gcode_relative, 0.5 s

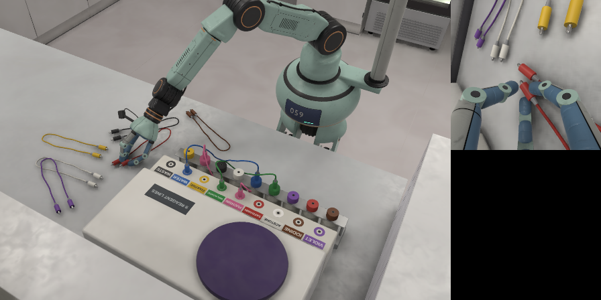R 666 -368 19, 74 -17 -66, -64 15 -76, 17, tips 0 -20 147, 13 6 148, -14 7 148. Base. Camera 1360 392 1027, -62 -35 -70, -50 86 1

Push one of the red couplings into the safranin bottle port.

G91 G1 X0.0 Y0.0 Z0.0 A0.0 B0.0 C0.0 S1.6
M100 (index) -6.2 0.7 -0.3
